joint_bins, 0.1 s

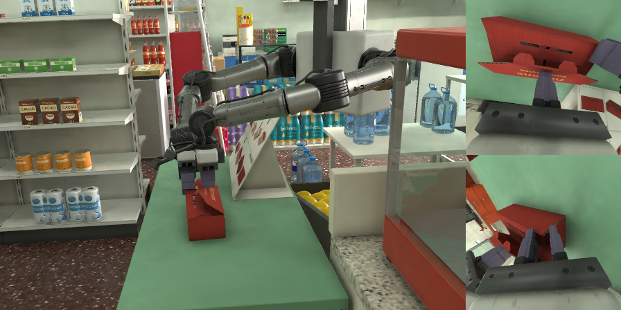R joints 80 24 -105 75 95 -27 77, 654 -29 929, 34 59 -73, -36 -63 -68, 23. L joints 89 13 -104 58 97 -78 15, 659 87 981, -1 0 -100, -50 -87 1, 0. Torso joints 378. Base. Camera 1293 1051 1412, -57 -76 -29, -79 61 -4

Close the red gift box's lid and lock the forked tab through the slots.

128 128 128 128 128 128 128 58 127 122 127 117 130 128 122 1 128 128 128 128
